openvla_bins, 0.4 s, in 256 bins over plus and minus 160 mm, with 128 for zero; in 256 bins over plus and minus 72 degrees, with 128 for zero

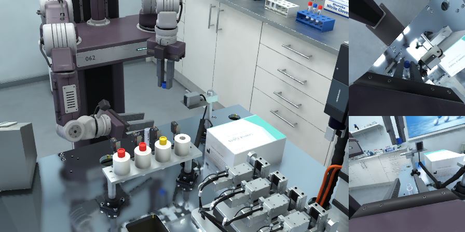R -95 12 1365, 78 -10 62, 59 43 -68, 46. L -30 -105 1347, -3 86 51, 88 27 -39, 19. Camera 840, 3 -85 -52

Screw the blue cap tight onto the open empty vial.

135 143 142 128 128 128 95 128 128 128 128 128 128 0
